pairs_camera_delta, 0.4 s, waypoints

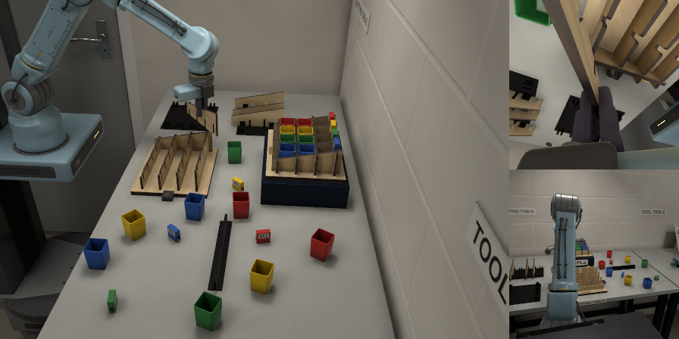R -149 -166 1322, -3 83 56, -82 29 -48, 5. Base. Camera 731, 2 -83 -55

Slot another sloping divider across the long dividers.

position x=-44 y=+13 z=-34 rotation rx=+0.9 ry=-30.6 rz=-20.4 grip=-5 | base forward=+0 left=+0 turn_left=+0.0
